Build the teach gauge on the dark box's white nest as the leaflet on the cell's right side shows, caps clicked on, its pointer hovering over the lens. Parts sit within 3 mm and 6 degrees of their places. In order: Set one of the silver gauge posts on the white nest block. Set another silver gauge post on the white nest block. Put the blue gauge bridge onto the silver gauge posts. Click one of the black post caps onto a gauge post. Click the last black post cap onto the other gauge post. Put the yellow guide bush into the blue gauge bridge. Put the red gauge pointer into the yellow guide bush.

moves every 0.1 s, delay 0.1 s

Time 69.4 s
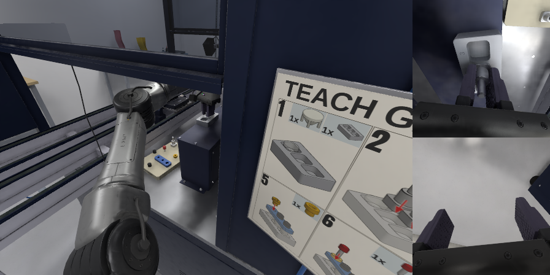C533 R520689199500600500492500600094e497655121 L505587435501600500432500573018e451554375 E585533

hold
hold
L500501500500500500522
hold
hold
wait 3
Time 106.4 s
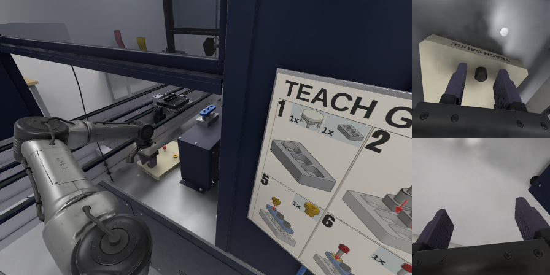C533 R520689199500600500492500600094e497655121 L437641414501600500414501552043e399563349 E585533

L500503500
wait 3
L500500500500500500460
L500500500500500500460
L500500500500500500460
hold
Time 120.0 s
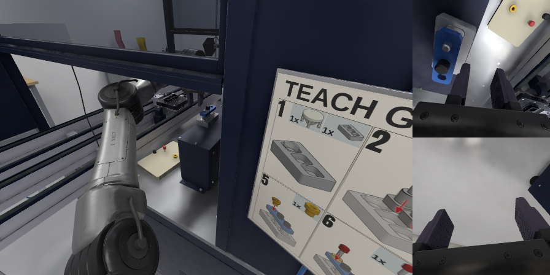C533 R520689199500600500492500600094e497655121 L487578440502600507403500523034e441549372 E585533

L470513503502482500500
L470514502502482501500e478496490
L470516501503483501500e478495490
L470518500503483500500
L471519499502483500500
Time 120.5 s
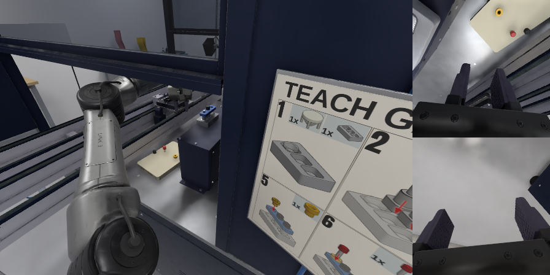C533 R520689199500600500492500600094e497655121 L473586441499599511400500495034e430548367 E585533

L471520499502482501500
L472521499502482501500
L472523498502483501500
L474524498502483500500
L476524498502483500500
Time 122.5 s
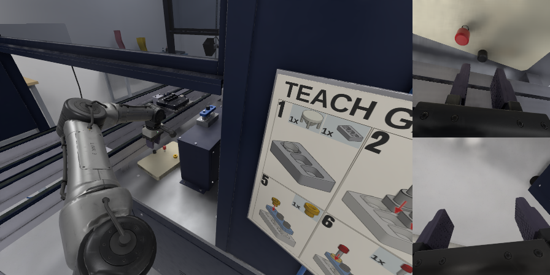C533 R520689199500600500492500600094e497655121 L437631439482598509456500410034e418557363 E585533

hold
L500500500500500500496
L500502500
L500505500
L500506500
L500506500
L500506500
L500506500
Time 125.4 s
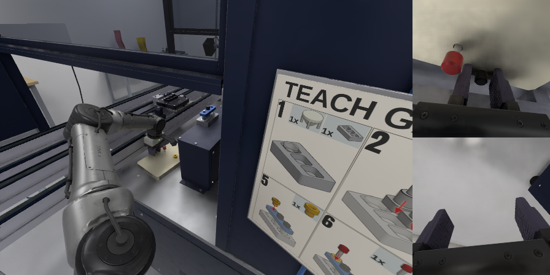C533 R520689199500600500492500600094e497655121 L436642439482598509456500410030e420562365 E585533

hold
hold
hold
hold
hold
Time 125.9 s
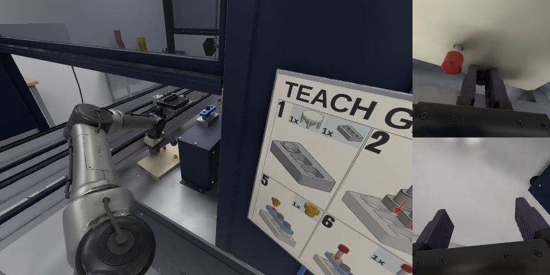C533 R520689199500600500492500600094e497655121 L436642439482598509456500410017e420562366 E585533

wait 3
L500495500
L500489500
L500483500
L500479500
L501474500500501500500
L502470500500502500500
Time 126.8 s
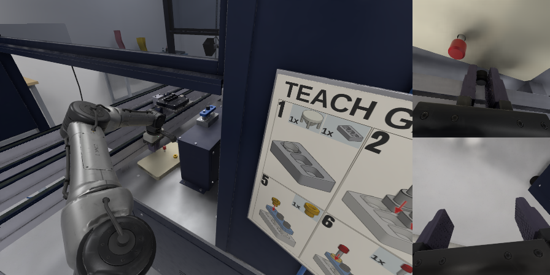C533 R520689199500600500492500600094e497655121 L437635439482598509456500410017e418558364 E585533

L504470500500508500500
L507471500500515500500
L511472500500519500500
L514474501500519500500
L517475501500519500500
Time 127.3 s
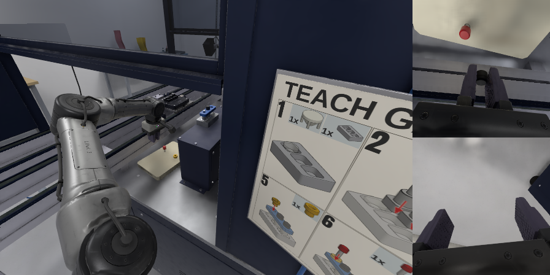C533 R520689199500600500492500600094e497655121 L440620439484598513438500422017e416552361 E585533

L519475501500519500500
L521476501500519500500
L521476500500519500500
L521476499500519500500
L520475499500519500500
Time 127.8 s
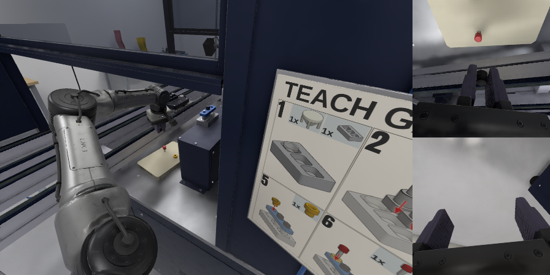C533 R520689199500600500492500600094e497655121 L450607439489598518415500447017e417549360 E585533

L521474499500519500500
L521475499500517500500
L514484499500511500500
hold
hold
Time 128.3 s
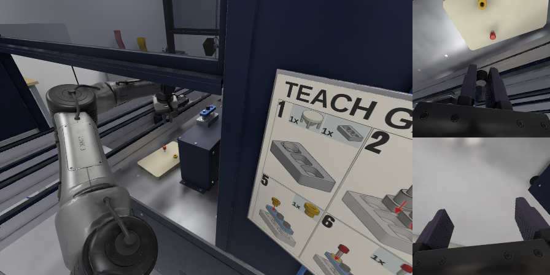C533 R520689199500600500492500600094e497655121 L459596439494598520404500471017e418547360 E585533

hold
L500500500
hold
Le498508502
Le496517504
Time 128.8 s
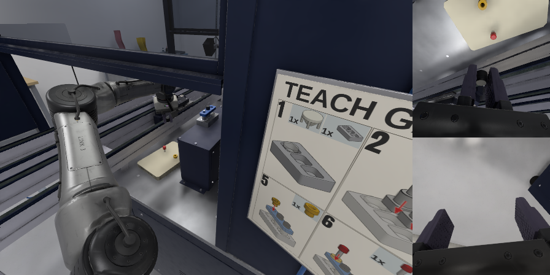C533 R520689199500600500492500600094e497655121 L459596439494598520404500471017e418548360 E585533

Le495521504
Le496520504
hold
hold
hold
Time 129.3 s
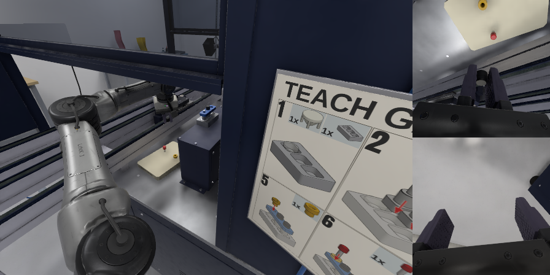C533 R520689199500600500492500600094e497655121 L459596439494598520404500471017e416555362 E585533

L511490500499507500500
L521480499499514500500
L528474498499518500500
L528475498500518500500
L528478497500518500500
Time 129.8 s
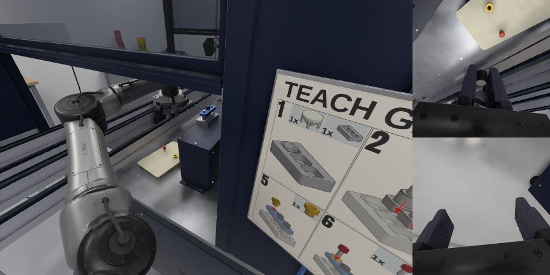C533 R520689199500600500492500600094e497655121 L469587438498598520400500493017e421554364 E585533

L527480496500518500500
L528484495500519500500
L529487494500518500500
L529490492500516500500
L529491491500515500500
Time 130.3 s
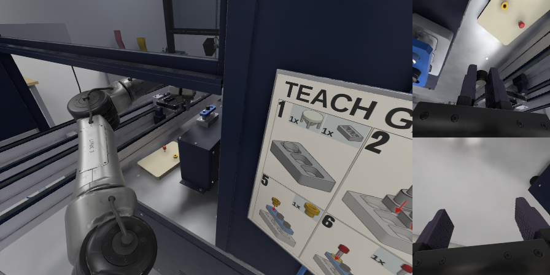C533 R520689199500600500492500600094e497655121 L483579435505598520403500525017e428553368 E585533

L531492490500515500500
L531494490500514500500e515506508
L528496490500512500500
L524497490499510499500
L518498492499508500500
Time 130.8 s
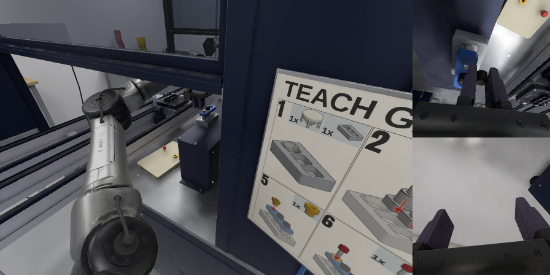C533 R520689199500600500492500600094e497655121 L499575429509598517412500548017e435555371 E585533

L513499494500505500500
L507500497500503500500
hold
hold
hold
L499500500
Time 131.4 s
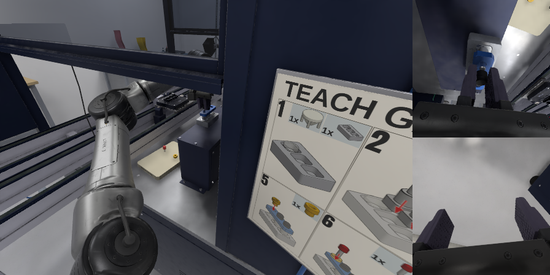C533 R520689199500600500492500600094e497655121 L501575428510598517414500551017e436556372 E585533

L499501500
L499502499
L499502499
L499502500
hold
L500502500
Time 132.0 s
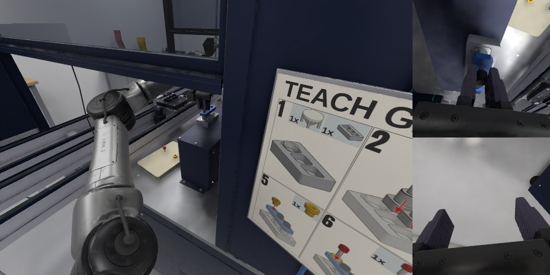C533 R520689199500600500492500600094e497655121 L501576428510598517414500551017e436556372 E585533

L500502500
L500503500
hold
L500502500
L500502500
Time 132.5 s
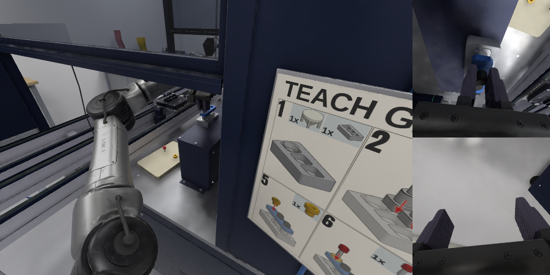C533 R520689199500600500492500600094e497655121 L501577428510598517414500551017e435556372 E585533

L500502500
L500502500
L500502500
L500503500
L500502500
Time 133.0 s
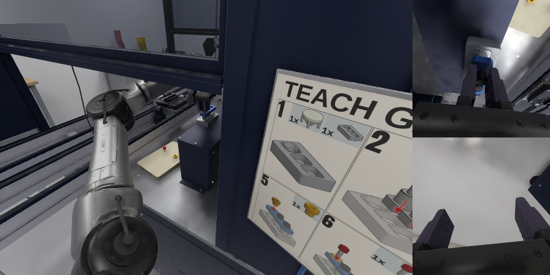C533 R520689199500600500492500600094e497655121 L501578428510598517414500551017e435556371 E585533

L500502500
L500502500
L500502500
L500502500
L500502500
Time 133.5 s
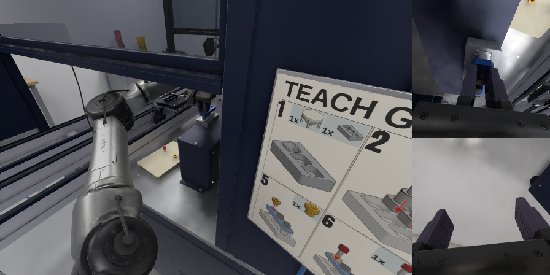C533 R520689199500600500492500600094e497655121 L501579428510598517414500551017e435556371 E585533

L500503500
hold
L500503500
L500504500
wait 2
L500503499
L500502499
L500501500
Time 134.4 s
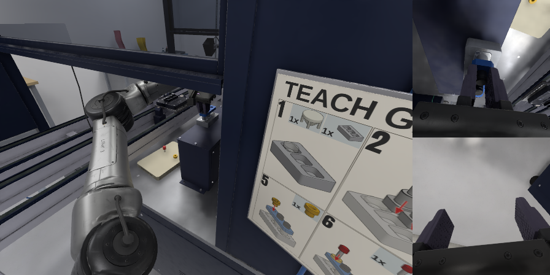C533 R520689199500600500492500600094e497655121 L501580428510598517414500551017e434556371 E585533

L500500500
L500499500500500500500
hold
hold
L500499500
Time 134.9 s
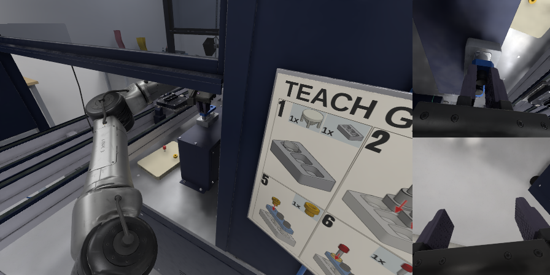C533 R520689199500600500492500600094e497655121 L501579428510598517414500551017e435556371 E585533

hold
L500499500
hold
L500499500
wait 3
L500501500
hold
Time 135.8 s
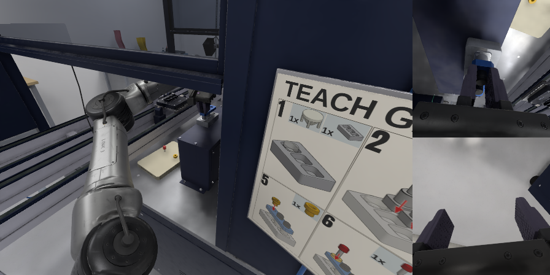C533 R520689199500600500492500600094e497655121 L501579428510598517414500551017e435556371 E585533

L499501500
L499501500
L500501500
hold
hold
L500501500500500500521
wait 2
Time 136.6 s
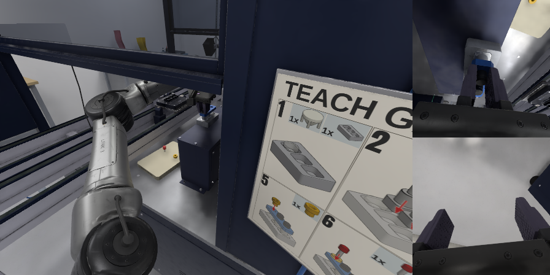C533 R520689199500600500492500600094e497655121 L501580428510598517414500551017e434556371 E585533

hold
hold
hold
hold
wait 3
L500494500
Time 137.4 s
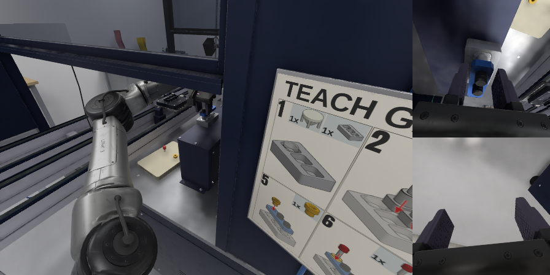C533 R520689199500600500492500600094e497655121 L501580428510598517414500551038e434556371 E585533

L500488500
L500486500
L498487501
L487492506
L475497510499501500500
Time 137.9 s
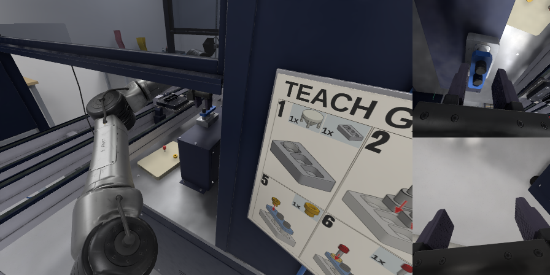C533 R520689199500600500492500600094e497655121 L499574429510598517414500551038e435555371 E585533

L468502513498501501500
L468506513
L471510511498500501500
L474513508498500501500
L477515505498500502500
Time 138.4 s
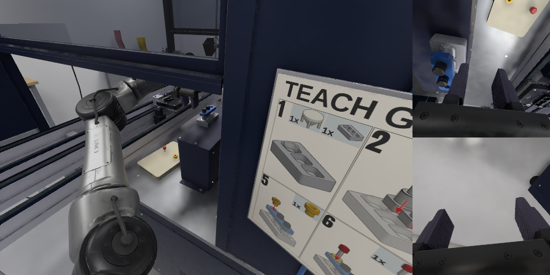C533 R520689199500600500492500600094e497655121 L484578435509599514414501552038e429555369 E585533

L480518502498500502500
L481521500498499502500
L482525499497499502500
L482528497497500502500
L483530496497500501500
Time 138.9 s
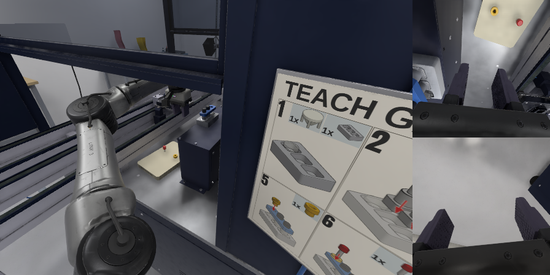C533 R520689199500600500492500600094e497655121 L474589435506599509414500551038e423557366 E585533

L485532496498500501500
L487533496498500502500
L490532495497500502500
L493530496497500501500
L494530496498500501500
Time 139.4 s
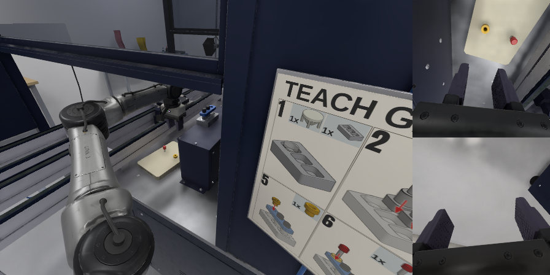C533 R520689199500600500492500600094e497655121 L468606433503600505414500551038e419561365 E585533

L494530496498500501500
L495531496
L496531496499500501500
L496530496499500501500
L496529497498500501500
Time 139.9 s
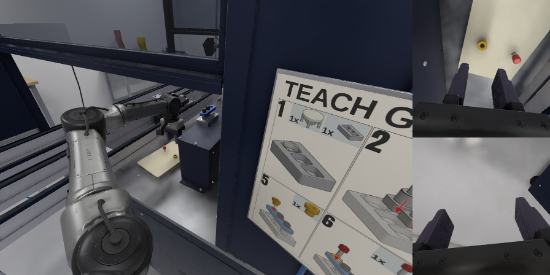C533 R520689199500600500492500600094e497655121 L465622431501600502414500551038e417565364 E585533

L497527497
L499523498499500501500
L499517498
L500512499
L500507500
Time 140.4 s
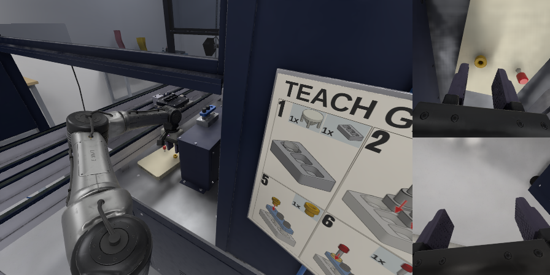C533 R520689199500600500492500600094e497655121 L464633430500600500414500551038e418567365 E585533

L500502500
hold
hold
L500502500
L501504500
L501507500
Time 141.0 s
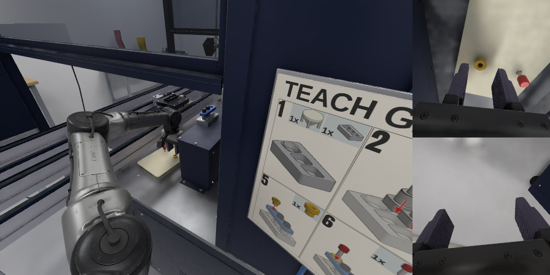C533 R520689199500600500492500600094e497655121 L464634430500600501414500551038e418567365 E585533

L501509501e501506501
L500512501
L500513501
L500512500
L501510500
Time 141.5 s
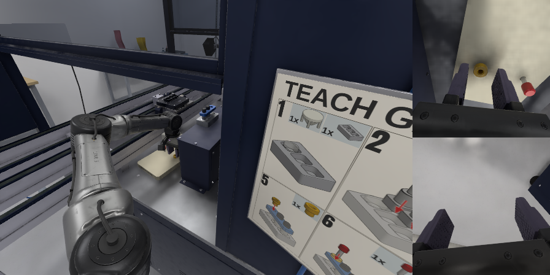C533 R520689199500600500492500600094e497655121 L465639430500600501414500551038e419570366 E585533

L501508500
L500506501
hold
L500501500
hold
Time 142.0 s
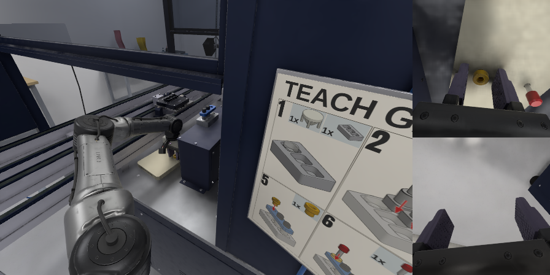C533 R520689199500600500492500600094e497655121 L465642430500600501414500551038e420571367 E585533

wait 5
L500501500
hold
hold
hold
L500500500500500500462
hold
hold
hold
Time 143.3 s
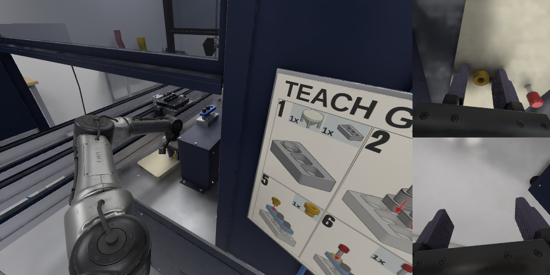C533 R520689199500600500492500600094e497655121 L465643430500600501414500551038e420571367 E585533

hold
hold
hold
hold
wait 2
L500495500
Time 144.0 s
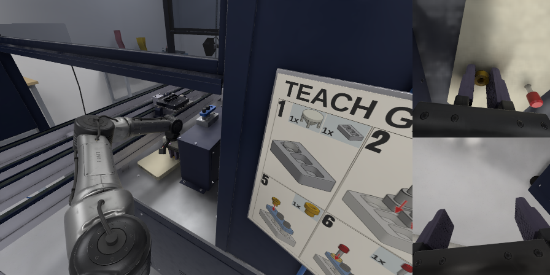C533 R520689199500600500492500600094e497655121 L465643430500600501414500551021e420571367 E585533

L500490500
L500485501
L500481501
L500475501
L501471501
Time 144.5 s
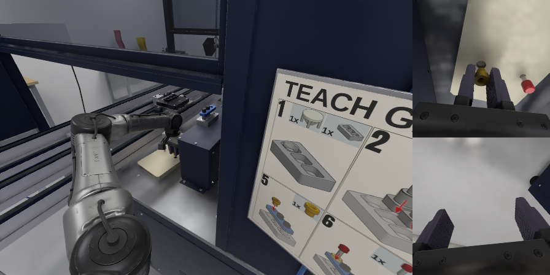C533 R520689199500600500492500600094e497655121 L465634430500600501414500551021e419568366 E585533

L503469503
L506470506
L508470509
L510471511
L511471512
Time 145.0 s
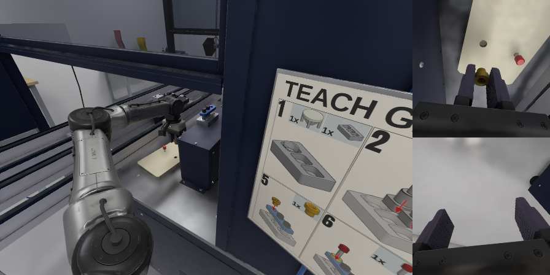C533 R520689199500600500492500600094e497655121 L468618434500600500414500551021e421564367 E585533

L511471513499501500500
L511471513
L512472513
L512472513
L513472513
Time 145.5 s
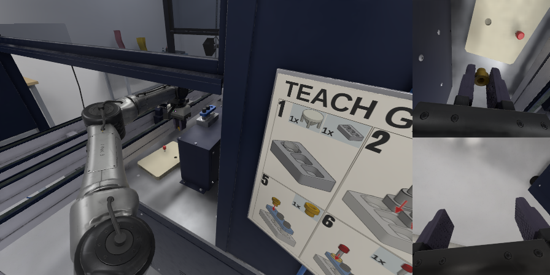C533 R520689199500600500492500600094e497655121 L474603440501600499414501552021e431562371 E585533

L515471513
L517471513501500500500
L519471513
L519473513
L516479510
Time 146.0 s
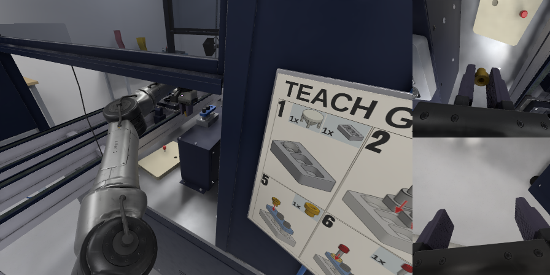C533 R520689199500600500492500600094e497655121 L482588447501600500415501552021e447562376 E585533

L512485507
L510488505
L510490504
L511490504
L511490503
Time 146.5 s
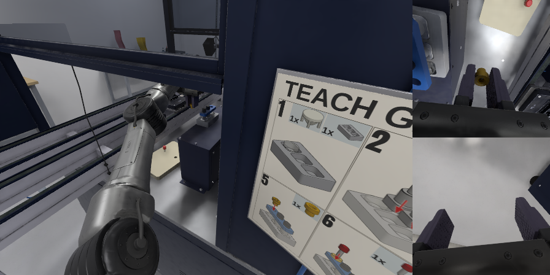C533 R520689199500600500492500600094e497655121 L488582450501600500414500552021e459562378 E585533

L512490502
L515489499
L520490496
L525490492e509485498
L528491489500499500500
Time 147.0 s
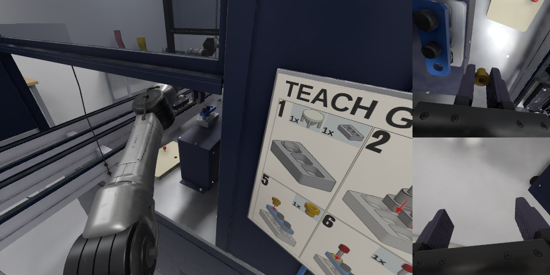C533 R520689199500600500492500600094e497655121 L497577448500600500414500552021e465555377 E585533

L527493488
L524496488
L518498490
L513499492
L508500495
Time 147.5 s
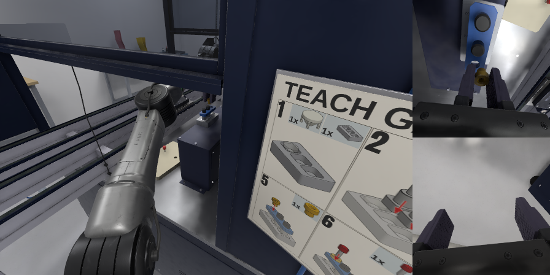C533 R520689199500600500492500600094e497655121 L508575443500600500414500551021e467553377 E585533

hold
hold
hold
L500501500
L500502500
L500503500
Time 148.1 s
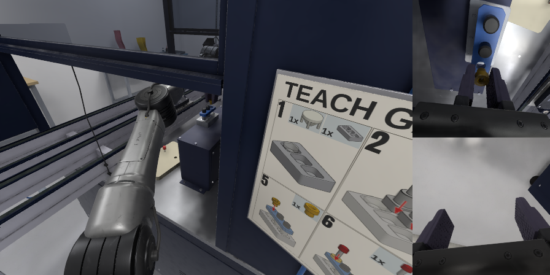C533 R520689199500600500492500600094e497655121 L509575442500600500414500551021e466553377 E585533

L500504500
L500505500
L500505500
L501504499
hold
